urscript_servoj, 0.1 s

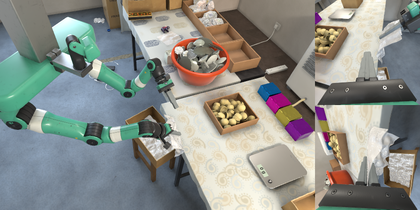R joints -24 61 53 -158 74 70, 564 153 785, 41 58 -70, -52 -48 -71, 2. L joints 28 37 113 -136 105 -25, 493 275 833, 73 -37 -57, -45 -89 0, 0. Torso joints 12. Base. Camera 739 -449 1768, -28 57 -77, 89 46 2
servoj([-0.4273, 1.0605, 0.9309, -2.7591, 1.2875, 1.2146]) # right
rq_move(248) # right
servoj([0.4845, 0.6457, 1.9683, -2.3764, 1.8301, -0.4407]) # left
rq_move(255) # left
set_torso([0.012])
set_base([0.000, 0.000, 0.0000])

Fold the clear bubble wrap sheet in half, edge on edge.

servoj([-0.4324, 0.9550, 1.0019, -2.7118, 1.0969, 1.1310]) # right
rq_move(251) # right
set_base([0.000, 0.000, -0.0004])
